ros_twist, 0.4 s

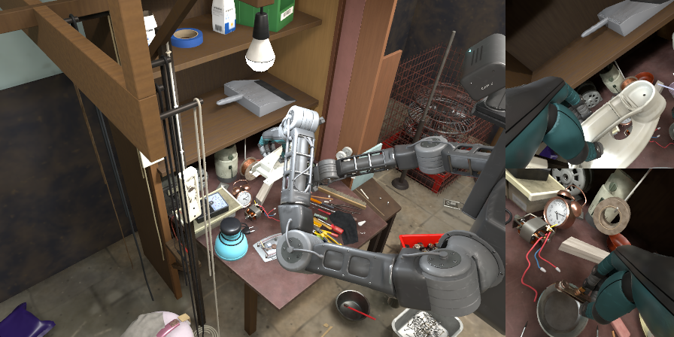R 705 -68 572, 1 1 -100, 99 15 1, 5, tips 15 37 124, 24 57 126, 7 57 124, -10 43 56. L 656 120 914, 0 0 -100, -100 0 0, 23, tips 15 -26 124, 21 -63 125, 4 -65 125, -13 -68 121. Base. Camera -44 819 1699, 58 -49 -65, -64 -77 1

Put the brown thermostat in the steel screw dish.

right_twist: {linear: {x: 0.001, y: 0.004, z: -0.071}, angular: {x: 0.06, y: -0.46, z: -0.02}}
right_gripper: {position: 0.000}
right_thumb: {thumb_x: 0.000, thumb_y: 0.000, thumb_z: 0.000}
right_index: {index_x: 0.000, index_y: 0.000, index_z: 0.000}
right_middle: {middle_x: 0.000, middle_y: 0.000, middle_z: 0.000}
right_ring: {ring_x: 0.000, ring_y: 0.000, ring_z: 0.000}
left_twist: {linear: {x: 0.000, y: 0.000, z: 0.000}, angular: {x: 0.00, y: 0.00, z: 0.00}}
left_gripper: {position: 0.008}
left_thumb: {thumb_x: 0.002, thumb_y: -0.002, thumb_z: 0.000}
left_index: {index_x: 0.000, index_y: -0.003, index_z: 0.002}
left_middle: {middle_x: 0.000, middle_y: 0.000, middle_z: 0.000}
left_ring: {ring_x: 0.000, ring_y: 0.000, ring_z: 0.000}
cmd_vel: {linear: {x: 0.000, y: 0.000}, angular: {z: 0.000}}
